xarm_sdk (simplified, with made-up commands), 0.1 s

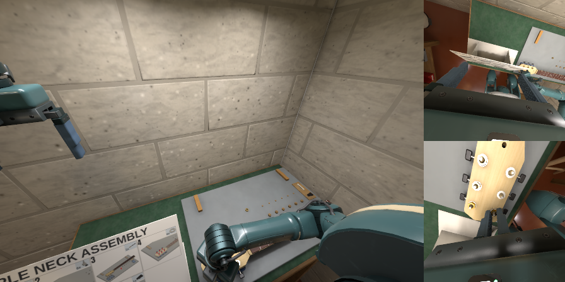R 250 -102 67, 1 2 -100, -84 -54 -2, 12. L 414 184 488, 0 0 -100, 0 -100 0, 110. Base. Head -22 32. Camera 112 -34 650, 79 -32 -53, -37 -93 0
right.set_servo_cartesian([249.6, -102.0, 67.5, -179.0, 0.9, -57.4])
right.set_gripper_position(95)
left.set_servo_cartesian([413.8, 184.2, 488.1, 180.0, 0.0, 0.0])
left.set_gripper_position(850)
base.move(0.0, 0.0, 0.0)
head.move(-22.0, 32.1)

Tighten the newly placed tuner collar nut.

right.set_servo_cartesian([250.4, -101.3, 68.5, -179.3, 1.4, -79.3])
right.set_gripper_position(61)
left.set_servo_cartesian([413.8, 184.3, 488.2, 180.0, 0.0, 0.0])
base.move(0.0, 0.1, 0.0)
